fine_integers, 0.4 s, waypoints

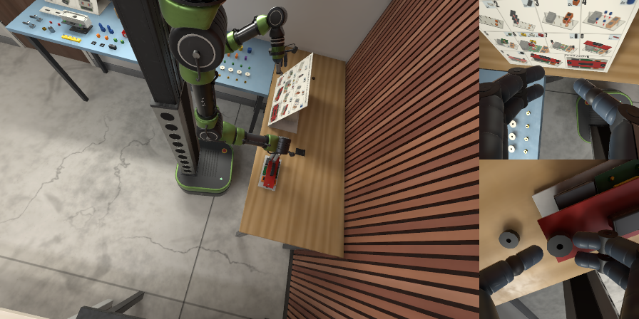R 447 -158 48, -3 -5 -100, -47 -88 6, 30, tips 0 -25 129, 12 22 131, -12 23 130. L 404 187 352, 43 16 -89, -14 -96 -24, 32, tips 0 25 146, 12 -24 147, -12 -24 147. Base. Camera 168 -653 1069, 7 40 -91, 99 7 11
44673,-15817,4788,29939,-7568,-240,2984,0,-2475,12947,1151,2164,13065,-1152,2275,13048,40382,18737,35173,-28504,2856,-6241,3230,0,2519,14551,1152,-2406,14682,-1151,-2437,14680,0,0,0

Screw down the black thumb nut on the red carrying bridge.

44603,-15774,4895,29564,9398,164,3027,0,-2464,12938,1151,2287,13111,-1152,2302,13060,40389,18745,35165,-28504,2855,-6240,3205,0,2535,14560,1151,-2485,14610,-1151,-2477,14603,-11,11,-1
